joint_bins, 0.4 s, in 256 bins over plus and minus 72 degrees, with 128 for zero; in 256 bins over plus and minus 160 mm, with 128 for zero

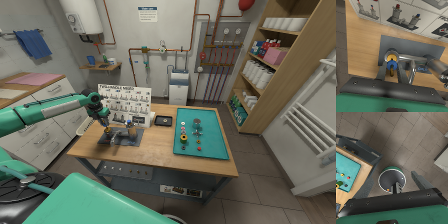R joints 100 83 -82 123 -79 104 -104, 420 -421 1142, 0 0 -100, -57 -82 0, 110. L joints 49 87 -60 99 86 -80 28, 468 595 945, 0 0 -100, 27 -96 0, 29. Torso joints 678. Base. Camera 133 30 1479, 71 26 -65, 35 -94 0

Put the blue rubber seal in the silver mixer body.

128 128 128 128 128 128 128 255 126 127 127 127 127 132 128 54 128 128 128 128
